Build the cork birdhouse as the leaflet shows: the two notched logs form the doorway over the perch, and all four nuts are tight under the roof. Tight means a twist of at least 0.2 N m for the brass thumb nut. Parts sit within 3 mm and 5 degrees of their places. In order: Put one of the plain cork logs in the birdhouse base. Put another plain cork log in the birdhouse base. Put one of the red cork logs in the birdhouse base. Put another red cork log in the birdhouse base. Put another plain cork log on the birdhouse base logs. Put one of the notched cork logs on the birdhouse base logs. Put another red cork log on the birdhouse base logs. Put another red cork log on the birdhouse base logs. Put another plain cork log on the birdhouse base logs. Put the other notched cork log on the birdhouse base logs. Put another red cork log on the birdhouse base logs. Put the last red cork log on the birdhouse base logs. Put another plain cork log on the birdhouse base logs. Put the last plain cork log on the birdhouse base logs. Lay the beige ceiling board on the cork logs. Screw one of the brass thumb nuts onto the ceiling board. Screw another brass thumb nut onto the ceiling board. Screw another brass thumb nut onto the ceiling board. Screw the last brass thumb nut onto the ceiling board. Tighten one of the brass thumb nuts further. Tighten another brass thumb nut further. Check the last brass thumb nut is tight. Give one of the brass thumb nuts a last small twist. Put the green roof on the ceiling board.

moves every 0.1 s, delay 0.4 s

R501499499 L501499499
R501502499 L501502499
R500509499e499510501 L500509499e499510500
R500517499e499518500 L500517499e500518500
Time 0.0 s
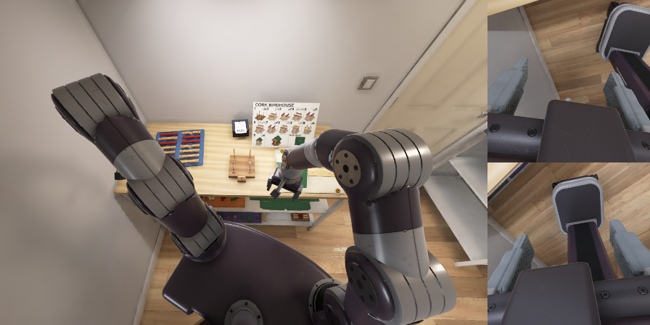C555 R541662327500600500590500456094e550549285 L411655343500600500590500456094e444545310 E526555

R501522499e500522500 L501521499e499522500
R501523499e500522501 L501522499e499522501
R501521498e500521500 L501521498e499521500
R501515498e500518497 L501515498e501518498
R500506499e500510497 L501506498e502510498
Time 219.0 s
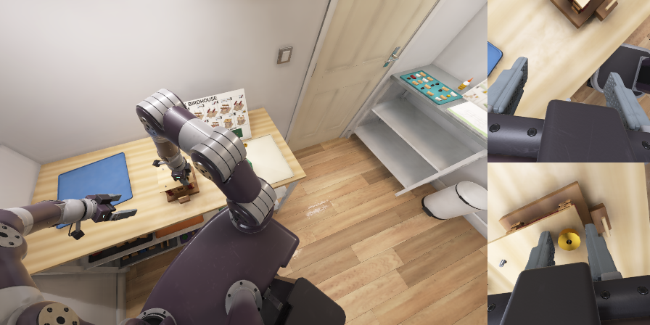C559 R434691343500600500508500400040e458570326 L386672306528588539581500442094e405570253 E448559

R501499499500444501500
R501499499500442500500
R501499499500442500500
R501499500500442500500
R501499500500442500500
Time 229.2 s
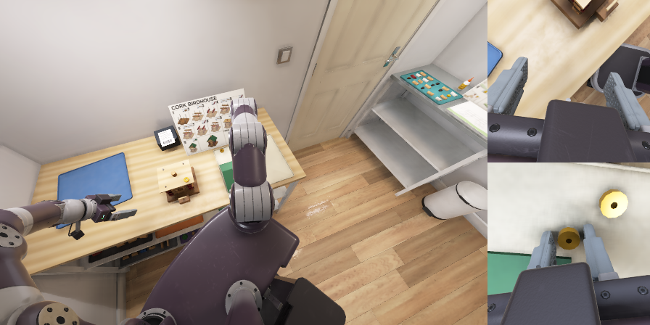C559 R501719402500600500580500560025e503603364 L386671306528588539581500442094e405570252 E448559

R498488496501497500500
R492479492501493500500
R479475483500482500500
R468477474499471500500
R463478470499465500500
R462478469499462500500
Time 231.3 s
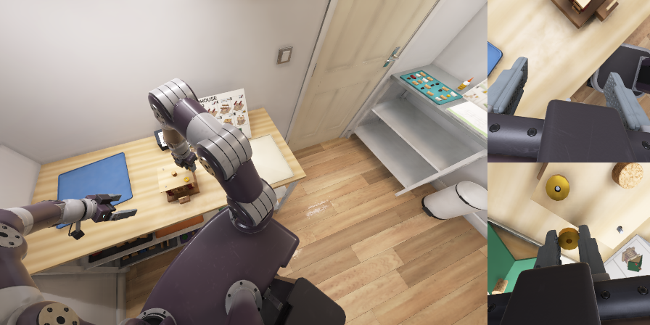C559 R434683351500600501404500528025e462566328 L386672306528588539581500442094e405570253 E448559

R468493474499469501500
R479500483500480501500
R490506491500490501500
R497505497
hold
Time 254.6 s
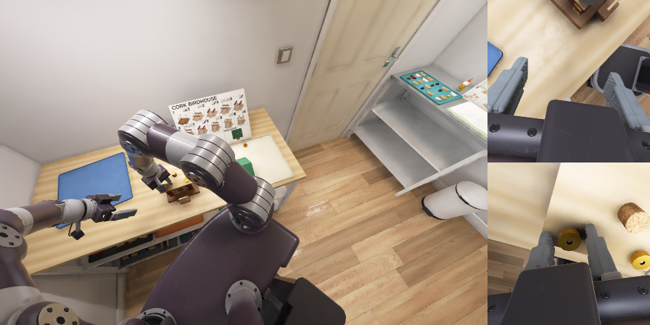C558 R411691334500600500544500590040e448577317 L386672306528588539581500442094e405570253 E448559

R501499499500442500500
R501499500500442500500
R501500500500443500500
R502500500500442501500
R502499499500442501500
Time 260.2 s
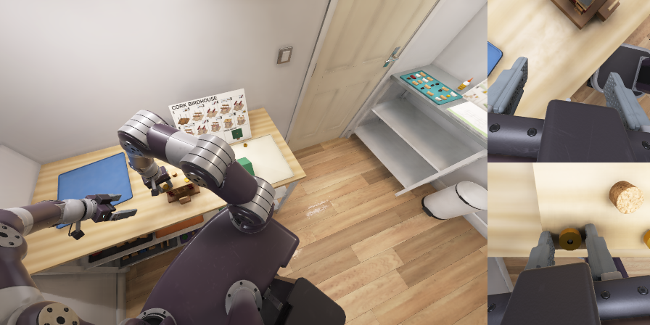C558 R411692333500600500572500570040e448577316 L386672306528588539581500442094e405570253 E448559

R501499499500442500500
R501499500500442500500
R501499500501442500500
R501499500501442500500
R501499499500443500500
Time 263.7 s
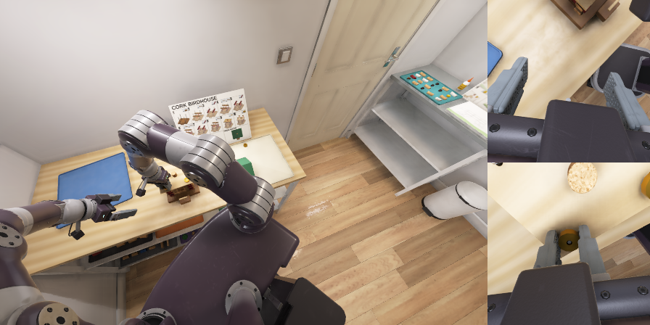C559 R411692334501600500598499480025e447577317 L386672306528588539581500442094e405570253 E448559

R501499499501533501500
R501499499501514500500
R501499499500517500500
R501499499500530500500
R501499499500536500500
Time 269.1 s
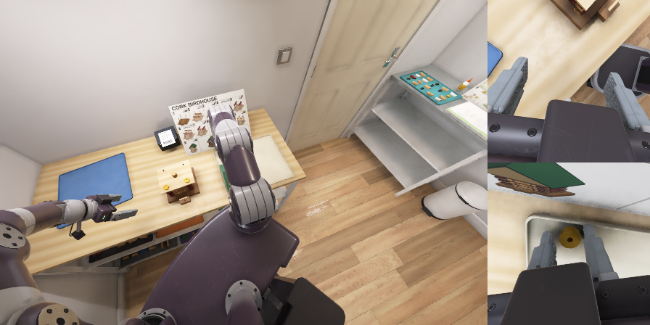C558 R469719406500600500576500565035e484610362 L386672306528588539581500442094e405571253 E448559

hold
R500503498
R499494496499498500500
R495483494500493500500
R485474488500482500500
R475471479500471500500
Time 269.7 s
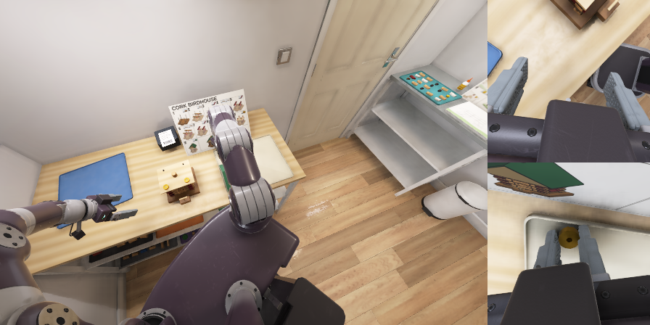C558 R469719406500600501575499566025e484610362 L385672306528588539581500442094e405571253 E448559

R469471473500463500500
R466471471499460500500
R466471472499460500500
R467471473499459500500
R468472474499459500500
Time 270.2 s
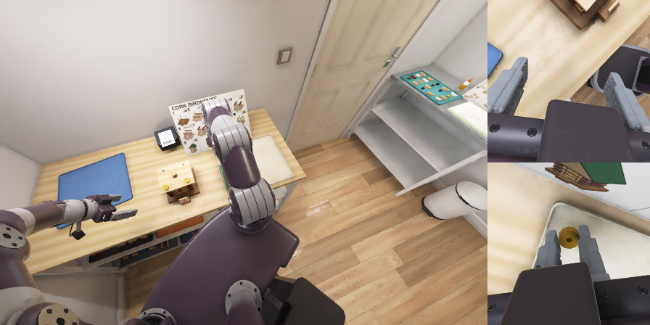C559 R461709399500600501549499587025e477595357 L386672306528588539581500442094e405571252 E448559

R467473474499459500500
R467475475499459500500
R466477476500459500500
R466480475500459500500
R466483473499459500500
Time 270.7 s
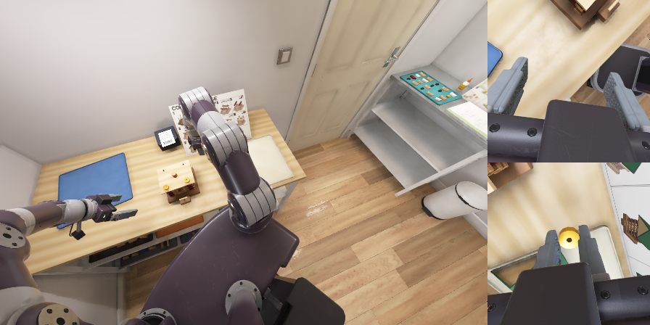C559 R443693385500600501473499596025e467582346 L386672306528588539581500442094e405571252 E448559

R466486473499459500500
R466488473500459501500
R466489473500459501500
R466488473499459500500
R469491477499464500500
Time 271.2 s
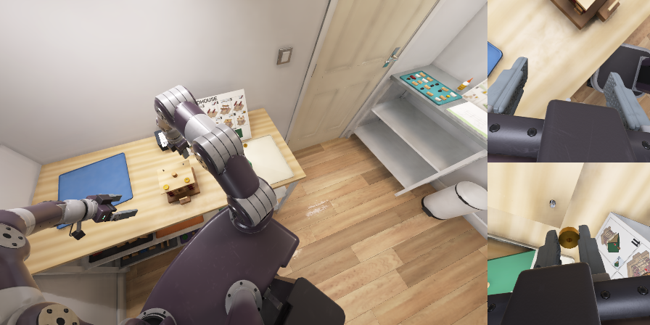C559 R426684373500600500417500555025e460576338 L386672306528588539581500442094e406571252 E448559

R475495482500471501500
R484503489500481501500
R493508495500492501500
R499506498
R501501499500500500500
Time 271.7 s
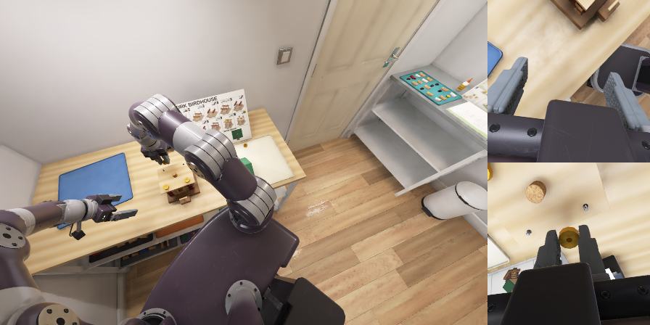C558 R406678358501600500403501476025e450577327 L386672306528588539581500442094e406571253 E448559

hold
hold
hold
hold
hold
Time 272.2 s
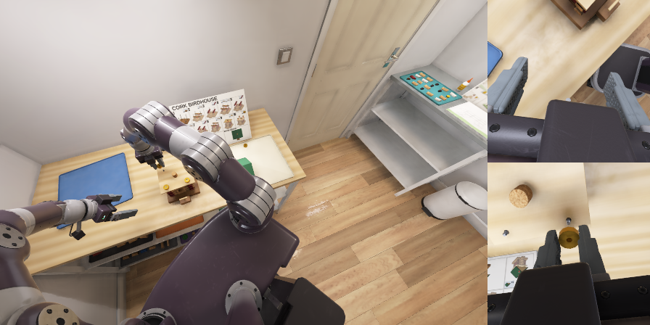C559 R402680356500600500407500464025e448579327 L386672306528588539581500442094e406571252 E448559

R502499500
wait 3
R501503500
R502507500
R501510500
R500511500
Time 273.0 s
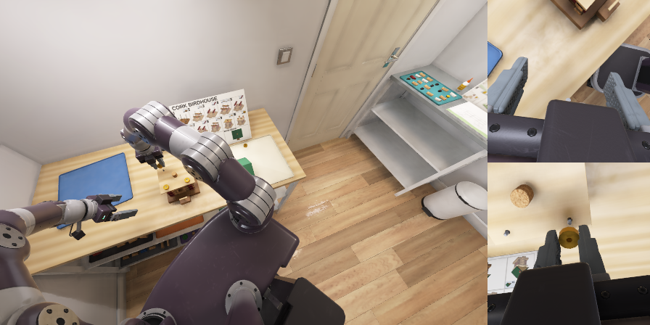C559 R403680356500600500406500465025e449579327 L386672306528588539581500442094e406571252 E448559

R500510499
R500508498
R501505499
R501504499
R501503499
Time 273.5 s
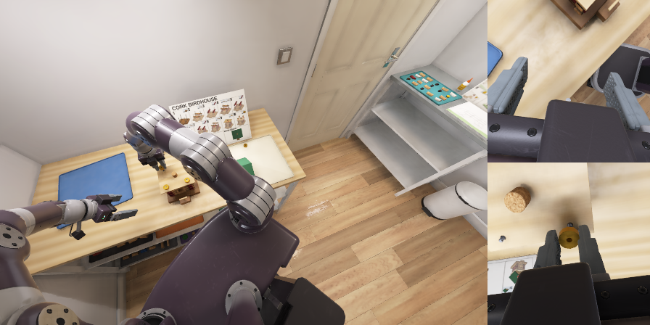C559 R403686356500600500406500465025e447583328 L386672306528588539581500442094e406571252 E448559

R501502499
R501502499
R501502499
hold
hold
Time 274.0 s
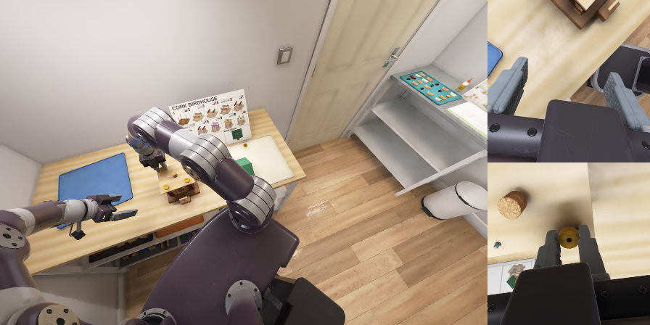C559 R403689356500600500406500465025e447585328 L386672306528588539581500442094e406571252 E448559

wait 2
R501500499
R501501499500504500500
R500501499500525500500
R500501499500547500500
R500501499500556500500
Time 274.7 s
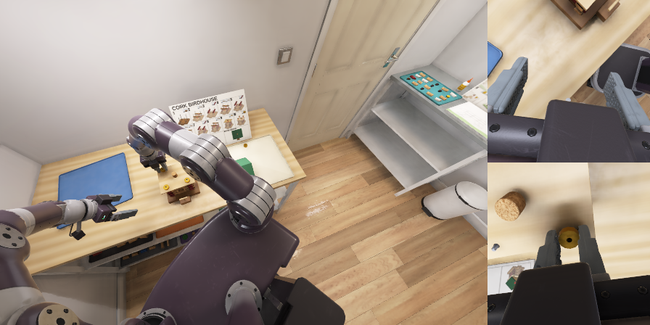C559 R403690356500600500407500465025e447586328 L386672306528588539581500442094e406571252 E448559

R500501499500558500500
R500500499500558500500
R500500499500558500500
R500500499500559500500
R500500499500558500500
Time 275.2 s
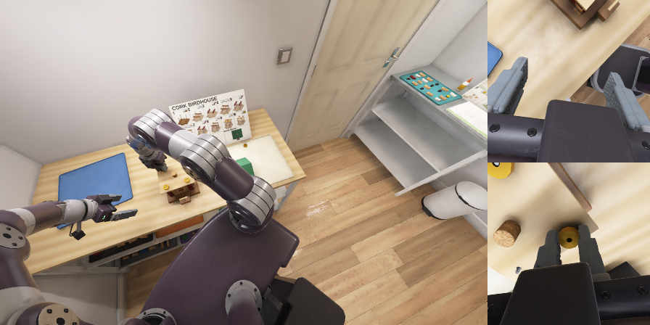C559 R402690356500600500406500534025e446586328 L386672306528588539581500442094e405571252 E448559

R501500499500557500500
R501500499500558501500
R501500499500558500500
R501500499500558500500
R501500499500558500500
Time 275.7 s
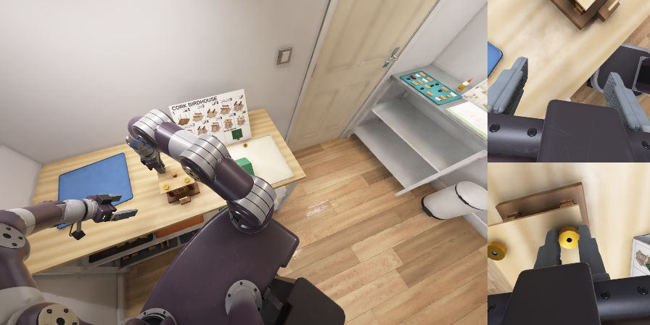C559 R402690356500600500490500600025e446587328 L386672306528588539581500442094e405571252 E448559

R501500498500558500500
R501500498500558500500
R501500498500558500500
R501500498500557500500
R501500498500558500500
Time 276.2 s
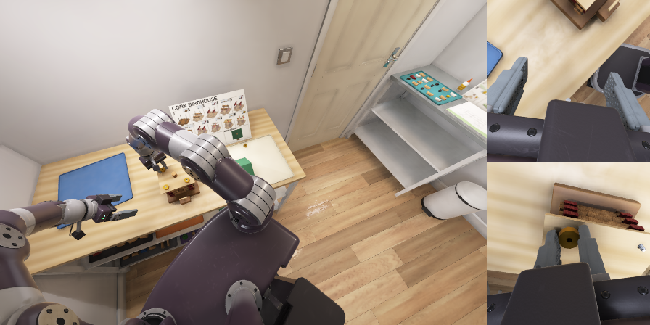C559 R402690357500600500585500552025e446587328 L386672306528588539581500442094e406571252 E448559

R501500498500558500500
R501500498500557500500
R501500498500558500500
R501500498500554500515
R501500498500533500500
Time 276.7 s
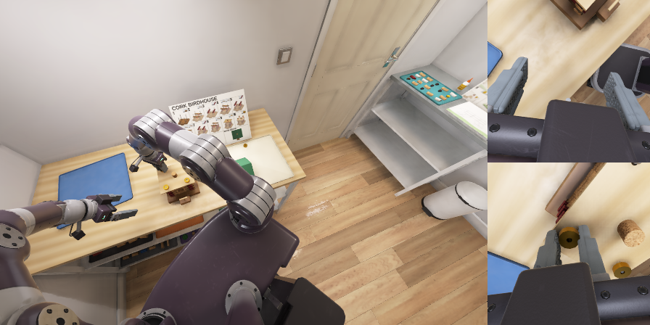C559 R402690357500600500584500445025e446587328 L386672306528588539581500442094e406571252 E448559

hold
R501498500500501501500
R501498500500496501500
R501499500500475500500
R500500500500453500500
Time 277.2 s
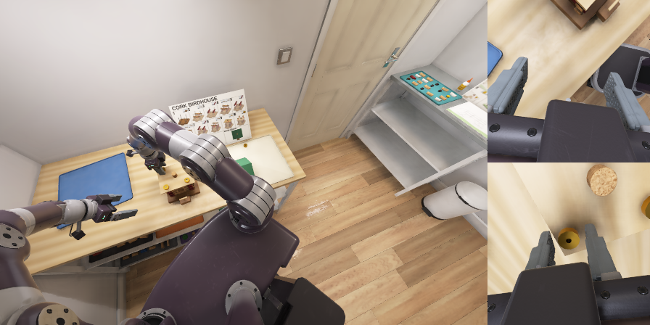C559 R403690356501600500515500401040e447587328 L386672306528588539581500442094e406571252 E448559

R500501500500443500500
R501501499500442500500
R501501499500442500500
R501500500500442500500
R501500500500442500500
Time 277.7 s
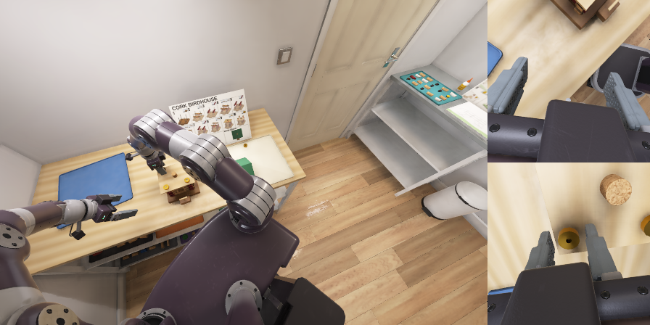C559 R402690357500600500559500419040e446587328 L386672306528588539581500442094e406571252 E448559

R500500499500442500500
R500500499500443500500
R501499499500442500500
R501499499500442500500
R501499499500442500500
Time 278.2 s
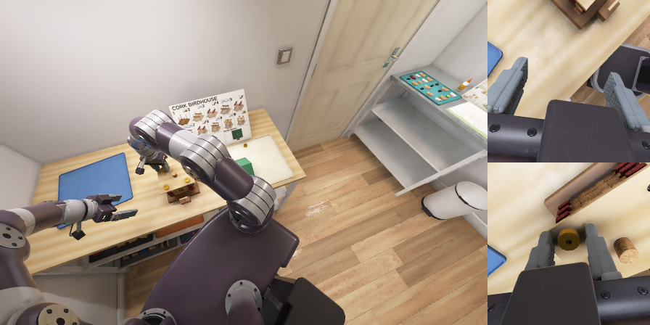C559 R402691357500600500598500518040e446588328 L386672306528588539581500442094e406571252 E448559

R501499500500442500500
R501499500500442500500
R501499499500442500500
R501499499500442500500
R501499499500443500500
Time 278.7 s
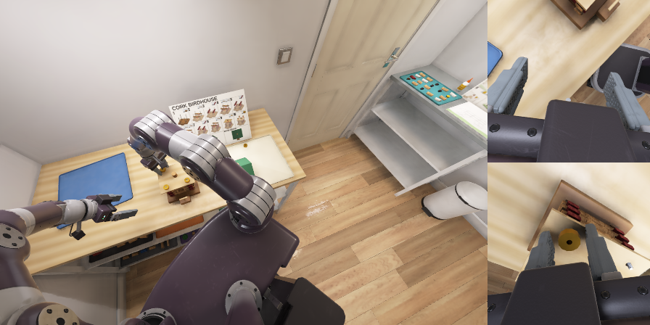C559 R402691357500600500526500596040e446588328 L386672306528588539581500442094e406571252 E448559

R501498499500442500500
R501498500500442500500
R501499500500442500500
R501500499500442501500
R501499499500446501500
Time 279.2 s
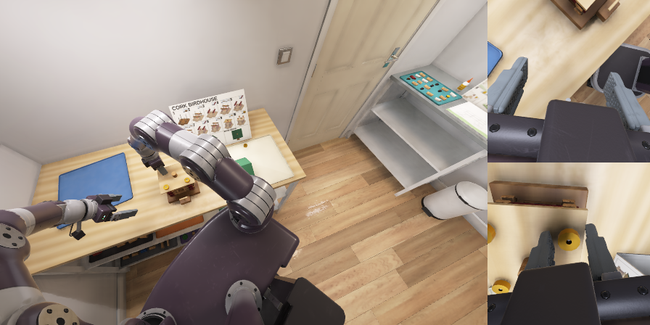C559 R402691357500600500425500566040e446588328 L386672306528588539581500442094e406571252 E448559

R501499499501467500500
R501499499500489500500
hold
hold
R501499499501501500481
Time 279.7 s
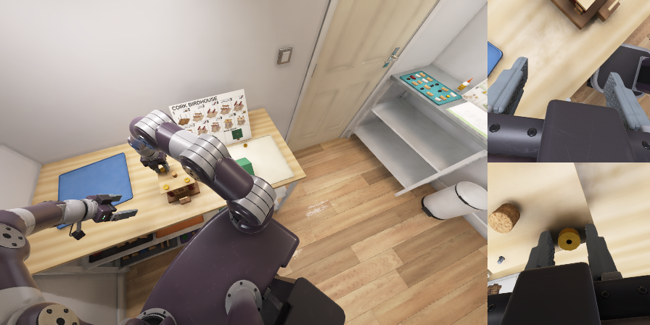C559 R402691357500600500405500468040e446588328 L386672306528588539581500442094e406571252 E448559

hold
hold
R501499499500500500493
R501499499500504500500
R501499499500525500500
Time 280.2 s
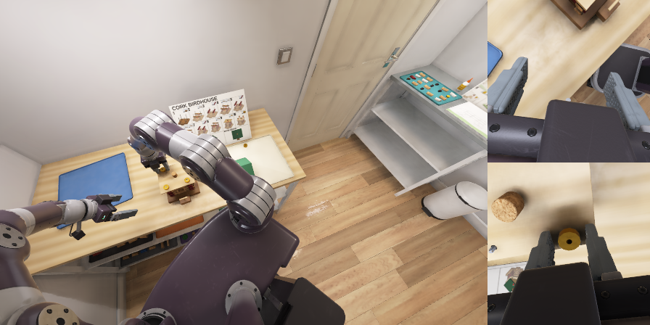C559 R402691356500600500407500464025e446587328 L386672306528588539581500442094e406571252 E448559

R501500498500547500504
R501500498500556500500
R501500498500558500500
R501500498500558500500
R501500498500557500500
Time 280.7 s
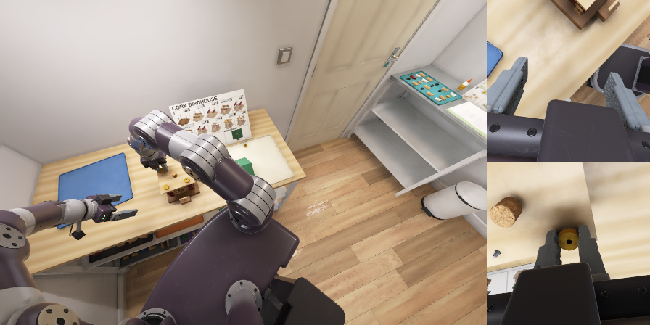C559 R402691356500600500400500491025e446587328 L386672306528588539581500442094e406571252 E448559

R501500499500558500500
R501500499500558501500
R501500499500558501500
R501501499500558500500
R501501499500558500500
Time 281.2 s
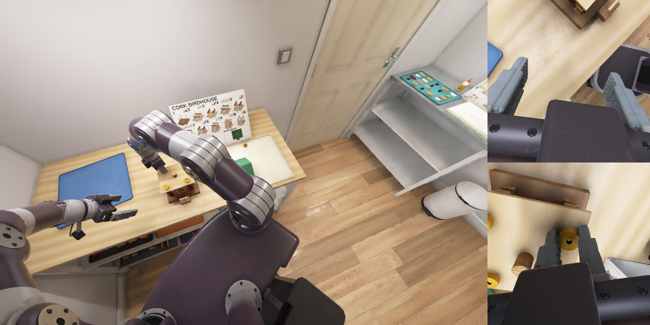C559 R402691356500600500439500579025e446588328 L386672306528588539581500442094e406571252 E448559

R501501499500558500500
R501501499500559500500
R501501499500558500500
R501500499500557500500
R501500499500559500500
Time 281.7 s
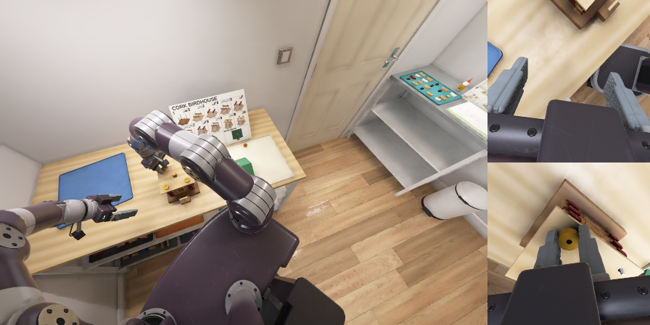C559 R402691357500600501554499584025e446588328 L386672306528588539581500442094e406571252 E448559

R501500498500558500500
R501500498500557500500
R501500498500558501500
R501500498500558501500
R501500498500558500500
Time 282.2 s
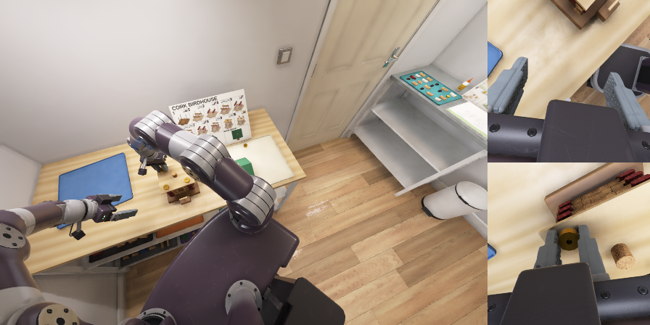C559 R402691357501600500599499487025e446588328 L386672306528588539581500442094e406571252 E448559

R502500498500554500515
R502500498500533500500
R501500499500512500500
hold
R501499499500495500500
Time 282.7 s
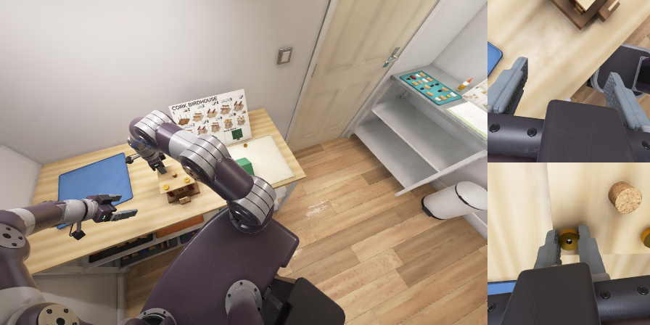C559 R402691356500600500533500406025e446588328 L386672306528588539581500442094e406571252 E448559

R501499499500474500500
R500499499500453500500
R500499499500444500500
R500499500500442501500
R500499501500442500500
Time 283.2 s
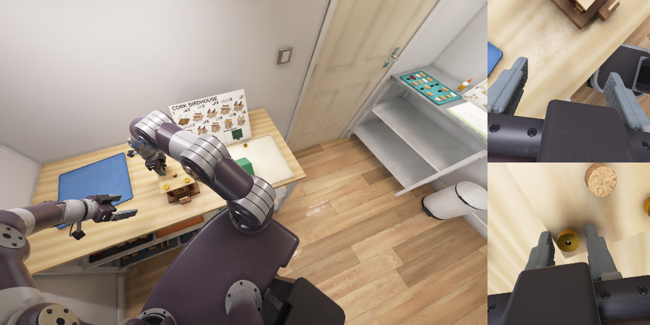C559 R403692356500600500522500402040e446588328 L386672306528588539581500442094e406571252 E448559

R501499500500442500500
R501499499500442500500
R502498499500442500500
R502498499500443500500
R501499500500442500500
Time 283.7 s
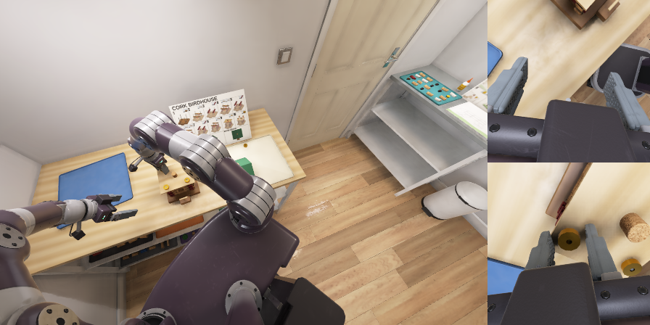C559 R402692356500600500596500473040e446588328 L386672306528588539581500442094e406571252 E448559

R501499499500441499500
R501499499500442499500
R500499499500443500500
R500499499500442500500
R501499499500442500500
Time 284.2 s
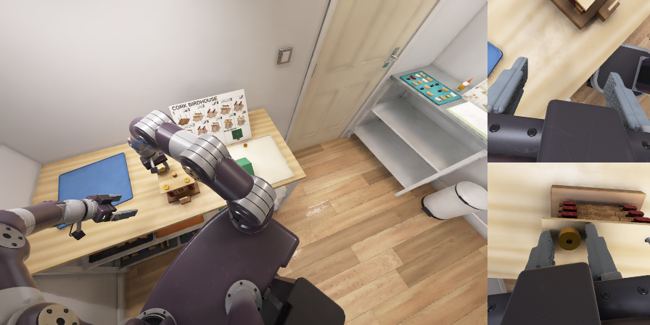C559 R402692356500600500565500576040e446588328 L386672306528588539581500442094e406571252 E448559

R501500499500442500500
R501499500500442500500
R501499500500442500500
R501499499500442501500
R501499499500443501500
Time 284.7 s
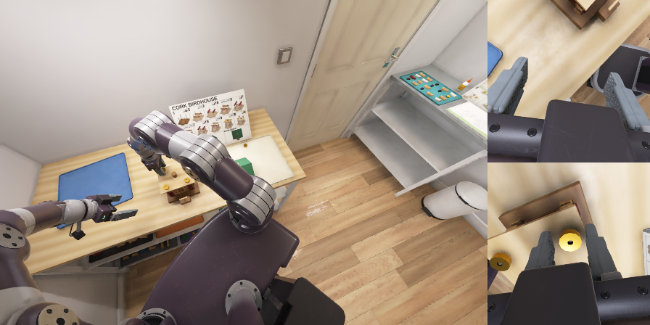C559 R402692356500600500471500596040e446588328 L386672306528588539581500442094e406571252 E448559

R502499499500443500500
R502499499500447500500
R501499500500467500500
R501499500500489500500
hold
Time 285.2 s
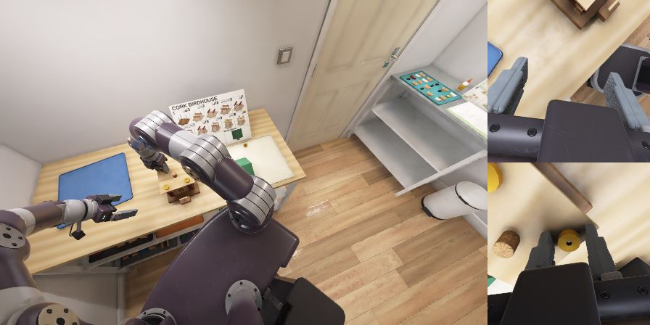C559 R402692356500600500400500504040e446588328 L386672306528588539581500442094e406571252 E448559

R501499499
R501499499500501500481
hold
R501499500501504500500
R501499500501525500493
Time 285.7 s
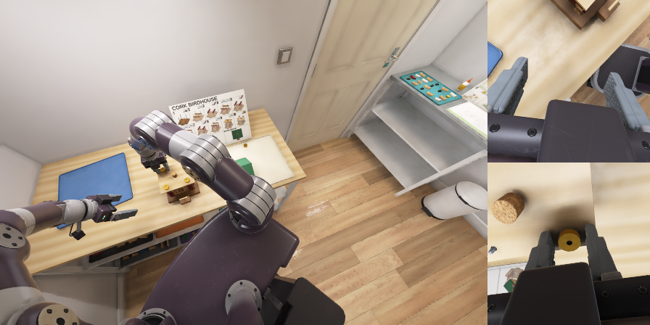C559 R402692356500600500407500464040e446588328 L386672306528588539581500442094e406571252 E448559

R501499500500547500500
R501499500500556500500
R501499500500557500504
R501499500500558500500
R502499499500558500500
